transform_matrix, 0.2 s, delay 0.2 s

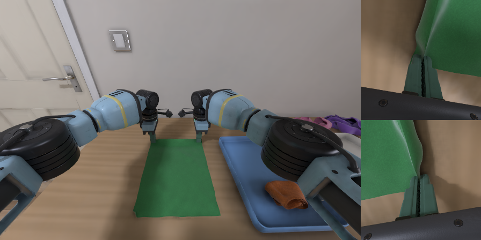R 694 -88 786, -2 0 -100, 100 1 -2, 2. L 691 131 785, -2 0 -100, -100 -1 2, 2. Base. Head 0 32. Camera 249 0 1176, 85 0 -53, 0 -100 0
right matrix: -0.014 1.000 -0.018 0.694 1.000 0.014 0.002 -0.088 0.003 -0.018 -1.000 0.786; gripper: 0.002
left matrix: 0.005 -1.000 -0.023 0.691 -1.000 -0.005 -0.004 0.131 0.003 0.023 -1.000 0.785; gripper: 0.002
base: 0.000 0.000 0.000
head: 0.000 0.559

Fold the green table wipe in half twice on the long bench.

right matrix: -0.014 0.999 0.036 0.694 1.000 0.014 -0.004 -0.089 -0.004 0.036 -0.999 0.789; gripper: 0.001
left matrix: 0.005 -1.000 0.031 0.690 -1.000 -0.005 0.005 0.131 -0.005 -0.031 -1.000 0.789; gripper: 0.001
